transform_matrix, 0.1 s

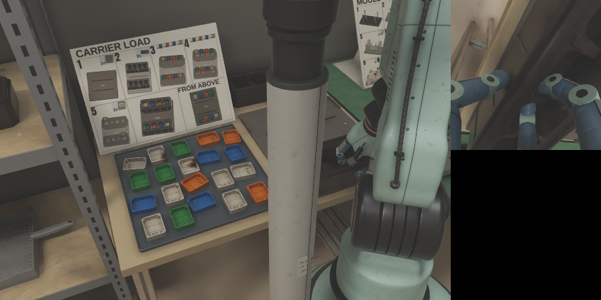R 259 -175 61, 26 -1 -97, 97 -1 26, 21, tips 0 -28 146, 13 8 147, -9 8 147. Base. Camera -282 371 744, 70 -26 -67, -37 -93 -2
matrix: 0.007 0.966 0.257 0.259 1.000 -0.006 -0.005 -0.175 -0.003 0.257 -0.966 0.061; gripper: 0.021; thumb: 0.000 -0.028 0.146; index: 0.013 0.008 0.147; middle: -0.009 0.008 0.147
base: 0.000 0.000 0.000

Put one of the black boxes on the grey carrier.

matrix: 0.007 0.965 0.261 0.259 1.000 -0.006 -0.004 -0.175 -0.003 0.261 -0.965 0.061; gripper: 0.024; thumb: 0.000 -0.031 0.146; index: 0.016 0.010 0.147; middle: -0.012 0.009 0.147
